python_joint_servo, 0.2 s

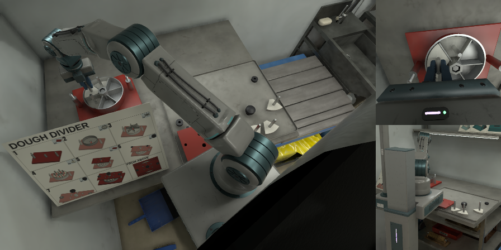R joints -22 61 10 57 -10 62 38, 667 302 98, 0 0 -100, -12 -99 0, 11. Torso joints 608. Base. Camera 15 224 809, 36 -24 -90, -51 -86 2
arm.servo_j([-0.386, 1.065, 0.167, 0.997, -0.168, 1.090, 0.671])
arm.gripper.move(0.011)
torso.move(0.608)
base.move(0.000, 0.000, 0.000)

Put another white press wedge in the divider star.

arm.servo_j([-0.386, 1.078, 0.165, 1.000, -0.169, 1.072, 0.671])
arm.gripper.move(0.000)
